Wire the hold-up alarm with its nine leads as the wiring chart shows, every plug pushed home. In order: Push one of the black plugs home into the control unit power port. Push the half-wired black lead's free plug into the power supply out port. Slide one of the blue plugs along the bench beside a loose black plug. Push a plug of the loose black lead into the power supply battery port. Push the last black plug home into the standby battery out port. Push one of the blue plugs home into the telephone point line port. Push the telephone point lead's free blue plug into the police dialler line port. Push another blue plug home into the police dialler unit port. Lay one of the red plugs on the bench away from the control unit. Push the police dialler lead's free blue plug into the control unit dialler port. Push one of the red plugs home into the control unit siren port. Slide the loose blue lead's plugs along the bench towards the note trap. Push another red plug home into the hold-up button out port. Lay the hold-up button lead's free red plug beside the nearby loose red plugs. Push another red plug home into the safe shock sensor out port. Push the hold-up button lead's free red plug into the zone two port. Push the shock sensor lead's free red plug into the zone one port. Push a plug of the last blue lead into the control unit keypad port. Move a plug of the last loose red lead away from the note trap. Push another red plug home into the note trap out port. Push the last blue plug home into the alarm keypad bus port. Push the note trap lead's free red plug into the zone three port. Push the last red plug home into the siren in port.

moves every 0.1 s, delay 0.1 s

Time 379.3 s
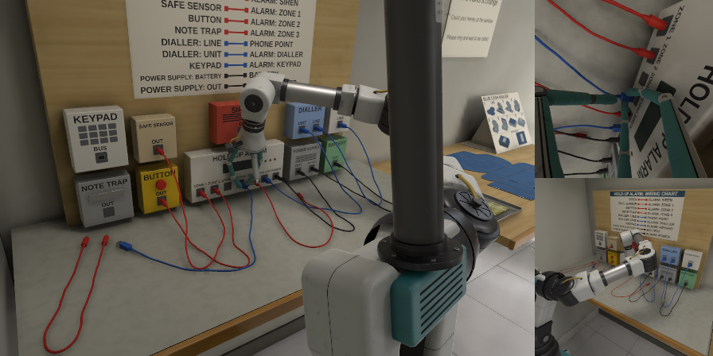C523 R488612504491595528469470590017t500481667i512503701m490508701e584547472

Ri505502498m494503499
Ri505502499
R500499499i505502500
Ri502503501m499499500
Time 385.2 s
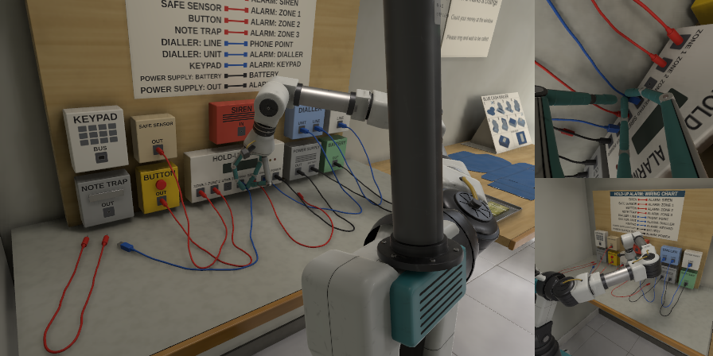C523 R490613502481594529448465578010t500481667i511502699m498503696e593550471

Ri491499497m510500496
Ri491500498m510500497
hold
hold
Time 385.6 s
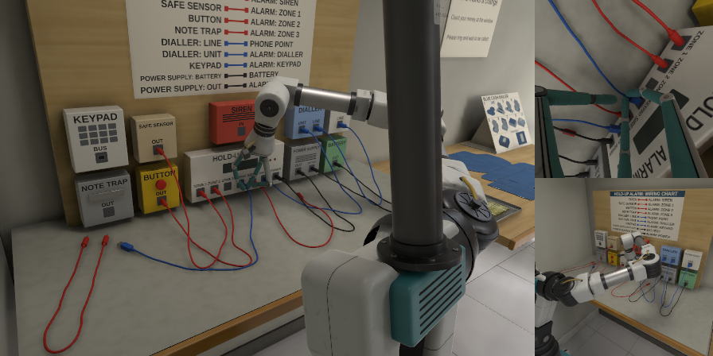C523 R491613502481594529448466578012t500481667i511505700m498505697e593550471

Ri506503499m495502499
Ri506502499m494502499
Ri506501498
Ri505502500m491503501
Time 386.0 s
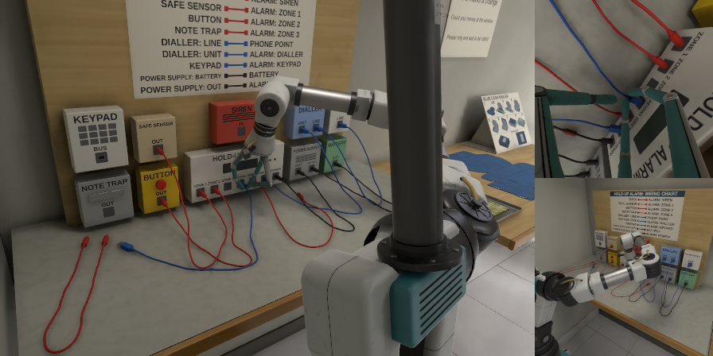C523 R491613501481594529448466578019t500481667i517507698m492508696e594550471

Ri501502501m491503502
Ri500502501m493502502
Ri499501501m496501502
Ri499501500
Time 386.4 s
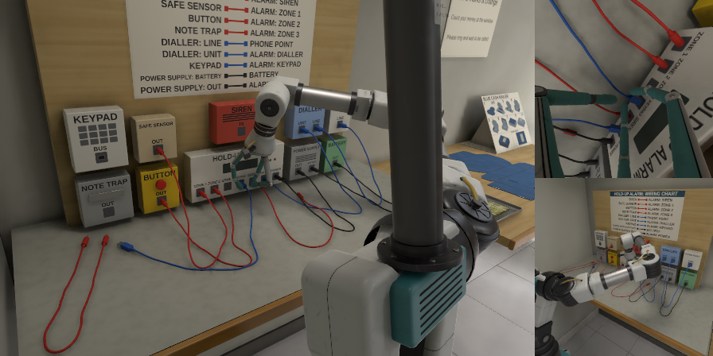C523 R491613502481594529448466578027t500481667i517510699m483510699e594550471

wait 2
R501488491
R500478481
R494474463500501500500
R486480446500502500500
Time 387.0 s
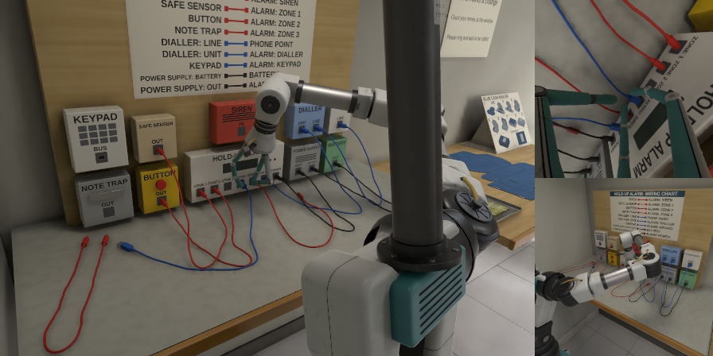C523 R491608497481594529448465578027t500481667i517510699m483510699e593548471

R480489433500504500500e474483497
R477494427500505500500e468481497
R477496424500506500500
R477499424500506500500
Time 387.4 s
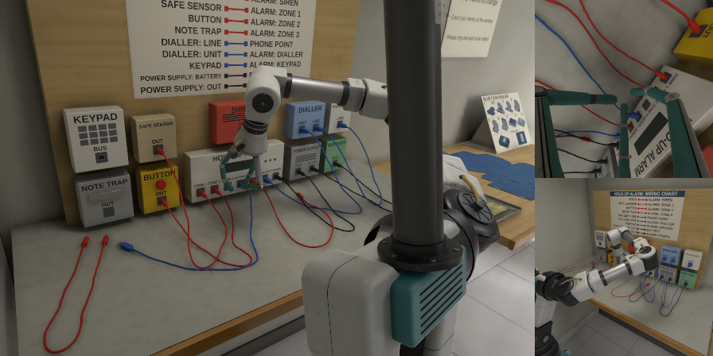C523 R483606476482594530452465581027t500481667i517510699m483510699e584541470

R477499425499506500500
R477499426499506500500e450481489
R477499426499506500500
R478501426500506499500
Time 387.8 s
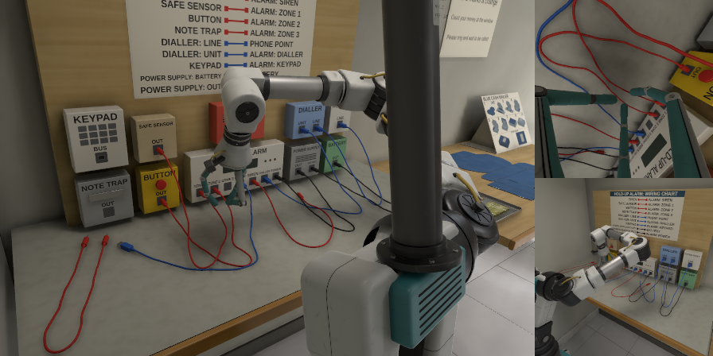C523 R475606452485594531458465584027t500481667i517510699m483510699e567535467

R477500426500506500500
R475499428500506500500
R463499438500506500500e438487471
R450499453499506500500e437494469
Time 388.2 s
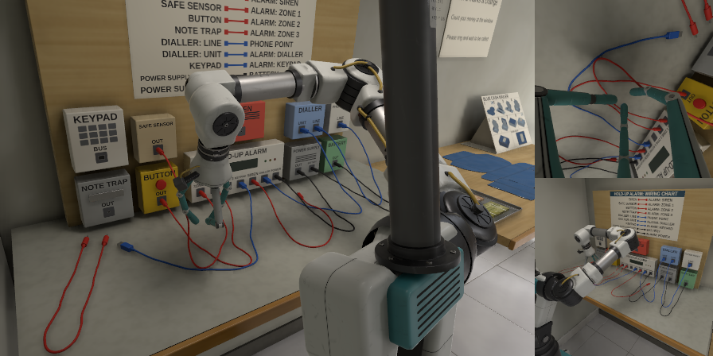C523 R467606430487594532464465586027t500481667i517510699m483510699e547529459

R438500475499505500500e442500470
R431501494499505501500
R428501509500505501500
R427500516500506501500
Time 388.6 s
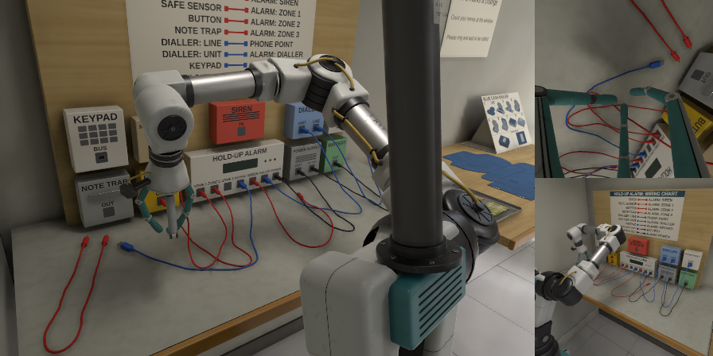C523 R446606426490594532469467589027t500481667i517510699m483510699e528529450

R429498519501506501500
R433498519501506501500
R440499517501505501500
R448499514501504501500
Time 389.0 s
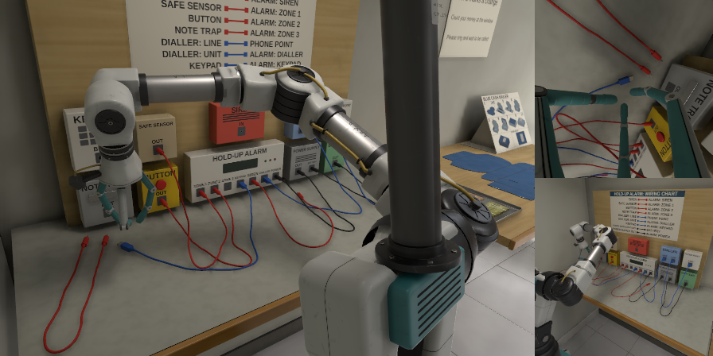C523 R424606433493594533476467591027t500481667i517510699m483510699e513535441

R459499510
R470499507
R482499504
hold
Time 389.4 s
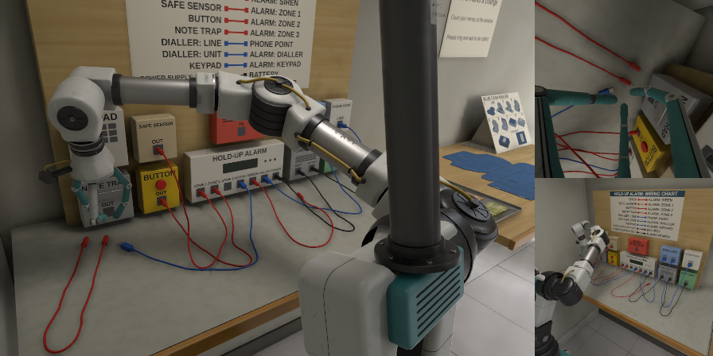C523 R413606436493594533477466591027t500481667i517510699m483510699e505538434

hold
R499499499500500501500
hold
hold
R498513499
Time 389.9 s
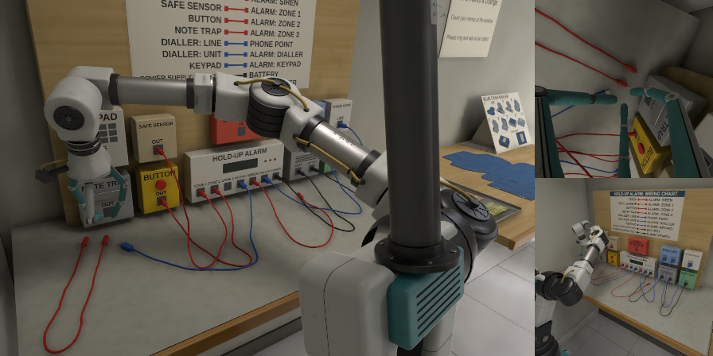C523 R412606437492594533478466591027t500481667i517510699m483510699e505539434

R496526499500501500500
R495537500500502500500
R495538501
R497532501
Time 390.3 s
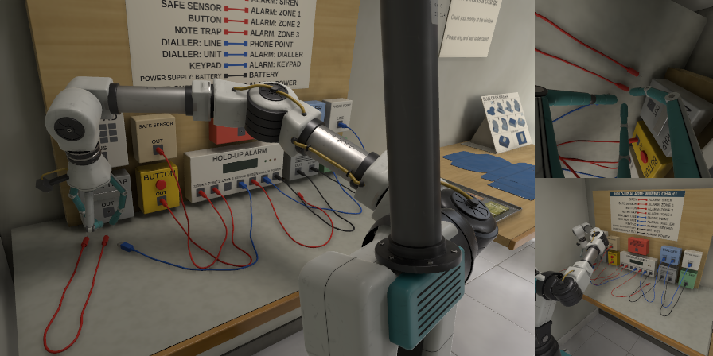C523 R410614437493594533479466592027t500481667i517510699m483510699e503544434

R499525500
R500515499
hold
hold
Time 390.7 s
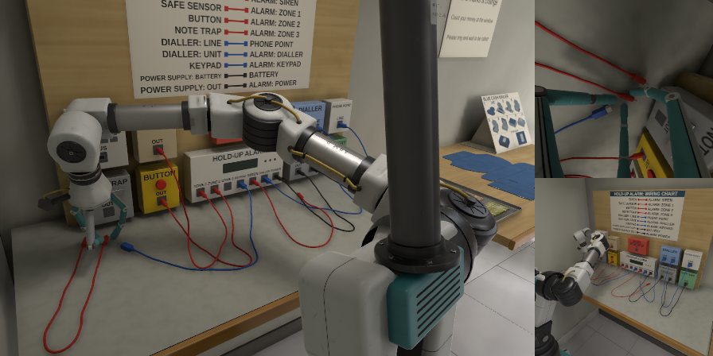C523 R410622437493594533479466592027t500481667i517510699m483510699e502547435

hold
R500499499
hold
R500499499
R500500500
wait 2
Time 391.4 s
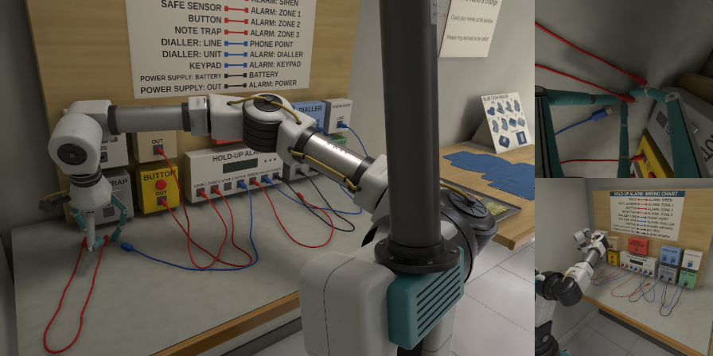C523 R410623437493594533479466592027t500481667i517510699m483510699e502547435

R500499499
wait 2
Ri495497501m504497501
hold
Ri494497501m505497501
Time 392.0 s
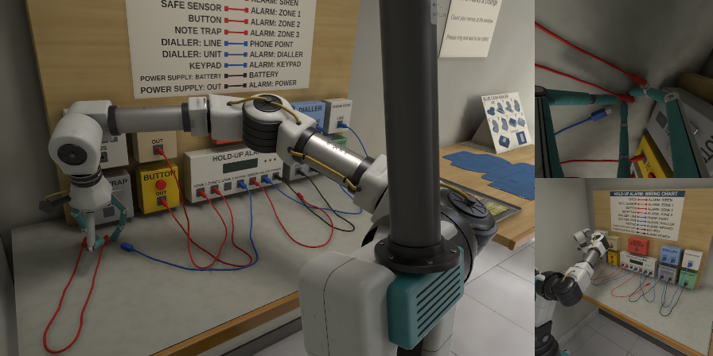C523 R410623438493594533480466592022t500481667i514508700m486508700e502547435

Ri493496500m507496500
Ri493495499
Ri492494498m507495499
Ri490493497m509494497
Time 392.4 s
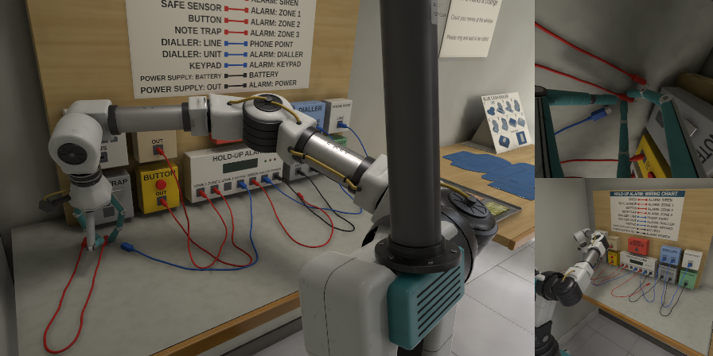C523 R410622438492594533480466592017t500481667i511506701m489506701e502547435

Ri489493496m511494496
Rm512495496
Ri489496496m513496496
Ri488497496m514498496
Rm514499496
Rm515501496
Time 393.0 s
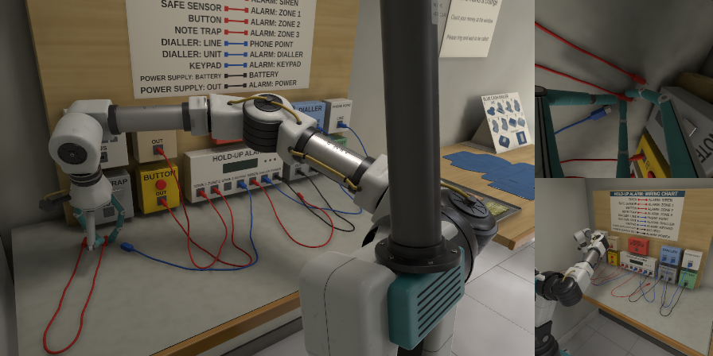C523 R410622438492594533480466592014t500481667i510504700m490504700e502547435

hold
R500494497
R498483495500497500500
R494471490500494500500
